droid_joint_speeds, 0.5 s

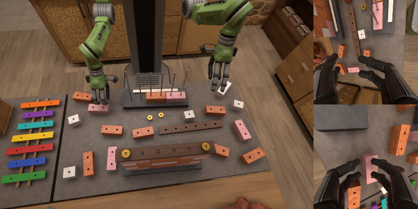R joints 2 -10 45 70 31 -103 34, 571 -217 65, 34 -3 -94, 94 -7 34, 24, tips 18 -20 146, 18 20 147, -18 20 146, -18 -20 146. L joints 14 -5 66 63 58 -136 35, 573 289 222, 32 -5 -95, -94 9 -32, 48, tips 19 -10 135, 18 -74 147, -18 -74 147, -18 -9 133. Torso joints 730. Base. Camera 995 10 782, -48 5 -88, 5 100 2

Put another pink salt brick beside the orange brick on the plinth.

[0.00, 0.01, 0.00, -0.01, 0.00, -0.01, -0.01, 0.81, 0.000, 0.000, 0.000, 0.000, 0.000, 0.000, 0.000, 0.000, 0.000, 0.000, 0.000, 0.000, 0.12, 0.23, -0.68, -0.10, -0.44, 0.82, -0.70, 0.61, 0.000, 0.000, 0.000, 0.000, 0.000, 0.000, 0.000, 0.000, 0.000, 0.000, 0.000, 0.000, 0.000, 0.000, 0.000, 0.000]
